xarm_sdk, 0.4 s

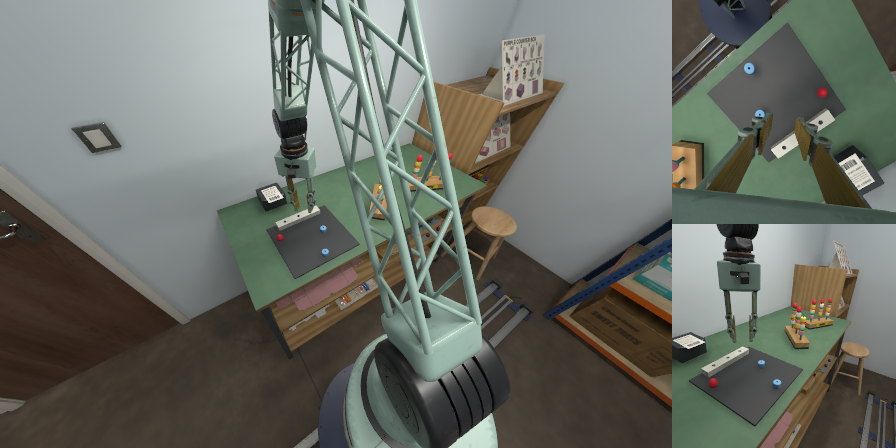R 707 -92 173, -1 -2 -100, 71 71 -2, 46. Camera 48 167 785, 59 -37 -72, -54 -84 0
arm.set_servo_cartesian([707.1, -91.9, 172.8, -179.1, 0.4, 135.0])
arm.set_gripper_position(224)

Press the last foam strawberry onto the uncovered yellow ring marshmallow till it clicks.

arm.set_servo_cartesian([725.1, -7.8, 142.3, -180.0, 0.0, 135.1])
